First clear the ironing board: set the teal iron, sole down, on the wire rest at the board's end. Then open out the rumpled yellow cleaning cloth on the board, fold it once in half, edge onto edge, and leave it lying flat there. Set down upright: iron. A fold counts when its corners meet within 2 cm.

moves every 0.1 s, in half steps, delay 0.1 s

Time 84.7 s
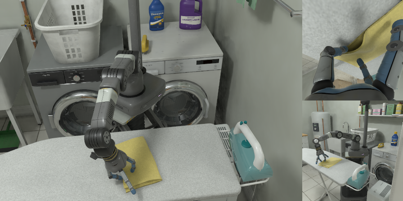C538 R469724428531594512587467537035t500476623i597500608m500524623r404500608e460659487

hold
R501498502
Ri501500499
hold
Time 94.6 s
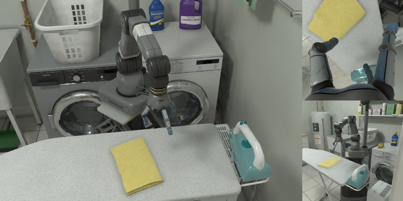C538 R502685461499600499592501539090t500449623i590500614m500552623r404500608e479616524

hold
hold
R498498501
hold
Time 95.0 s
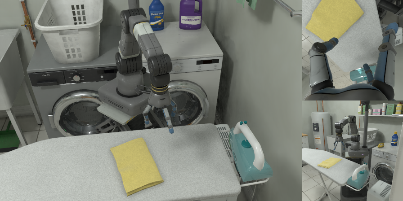C538 R502685461500600499592501539090t500449623i590500614m500552623r404500608e479616524

R489504501t500512500i506500495m500488500
R473516501
R452530500m500488500
R432540497t500511500i503500497m500488500
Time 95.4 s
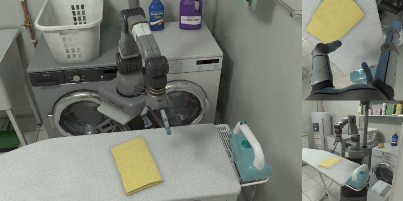C538 R497689461500600499592501539068t500459623i595500610m500541623r404500608e477616524

R421548498t500512500m500488500
R415552500t500513500m500488500
R413554501t500513500m500487500
R415556500t500513500m500487500
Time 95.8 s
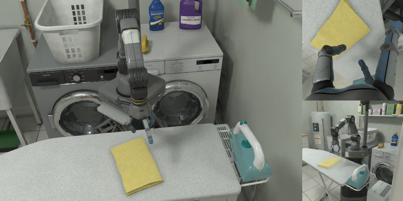C538 R479701461500600499592500539040t500474624i593500611m500528624r404500608e471616522

R422554500t500513500m500487500
R433550499t500507499m500488499
R444546499t500506499m500493499
R457544501m500496498
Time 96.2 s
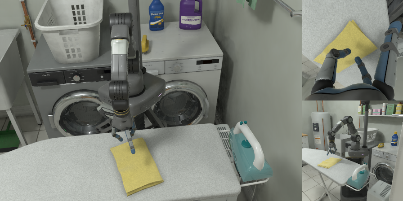C538 R464712460500600500592500539015t500486623i593500611m500514623r404500608e466619518

R466540501t500508497i502500498m500490495r501500501
R473536501t500502499i503500497m500495498r500500501
R482524501t500506497i501500499m500490496r502500502
R491510500t500497502i504500496m500505503r499500500
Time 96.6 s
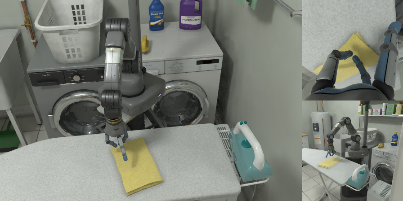C538 R459720460500600500592500539003t500491621i592500612m500508620r404500609e464621514

Rt500501500i503500497m500499500r501500501
Rt500496502m500506503r499500499
hold
R503488501t500485501m500515502
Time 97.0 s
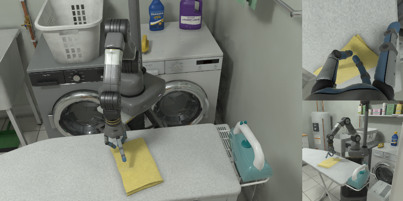C538 R458720460500600499592501539006t500490622i592500612m500509622r406500610e464621514

R505470502t500476500m500526501
R509450504t500466500m500535500
R515436506t500471500m500531500
R525432509
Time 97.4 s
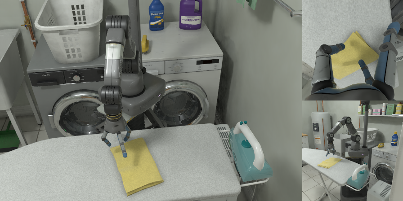C538 R460713461500600499592501539062t500461624i592500613m500537624r406500610e465619517

R537432509
R550432511
R561434514m500502500
R564438517
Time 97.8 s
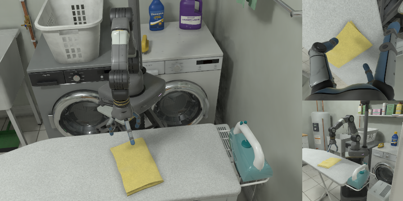C538 R471697463499600499592501539089t500449623i592500613m500551623r406500610e469614527

R562440516
R552450512
R539464508
R522478506
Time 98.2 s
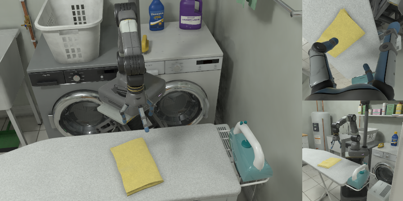C538 R482687466499600499592501539089t500449623i592500613m500551623r406500610e471613531

R508490502
hold
hold
R498498501
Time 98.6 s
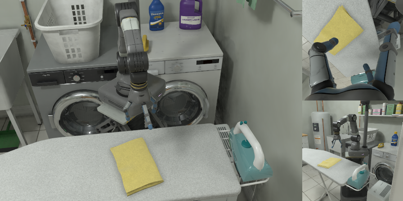C538 R484685466500600499592501539089t500449623i592500613m500551623r406500610e472612531

hold
hold
hold
hold
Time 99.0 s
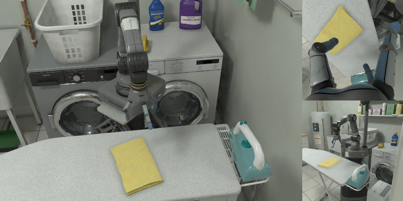C538 R484685466500600499592501539089t500449623i592500613m500551623r406500610e472612531

hold
hold
hold
hold
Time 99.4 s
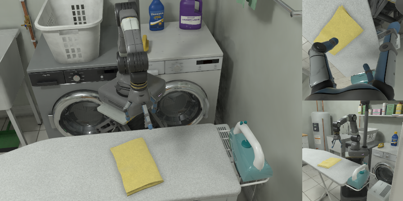C538 R484685466500600499592501539089t500449623i592500613m500551623r406500610e472612531

done
